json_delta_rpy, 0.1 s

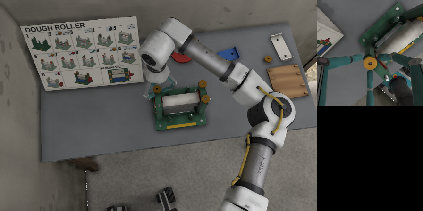R 561 -221 176, 0 0 -100, -99 -13 0, 37, tips 0 -25 200, 21 12 199, -21 12 199. Base. Camera 182 -110 1179, 30 -9 -95, -30 -95 0

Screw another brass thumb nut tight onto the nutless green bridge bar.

{"arm": {"position": {"x": 0.2, "y": 0.1, "z": 0.3}, "rotation": {"roll": 0.0, "pitch": 0.0, "yaw": 12.7}, "grip": 0.22}}
